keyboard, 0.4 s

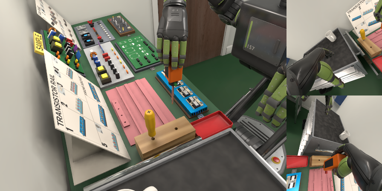R 64 338 506, -5 100 -5, -12 -6 -99, 34, tips -1 23 122, 22 67 125, 6 75 126, -13 71 121, -28 68 109. L 244 307 293, 0 100 0, 87 0 49, 96, tips 15 12 123, 21 -106 124, 4 -106 125, -13 -107 122, -28 -104 102. Base. Camera 1431, -7 68 73, 100 10 0

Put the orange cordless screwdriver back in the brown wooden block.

R> a7 f16 s59 x15
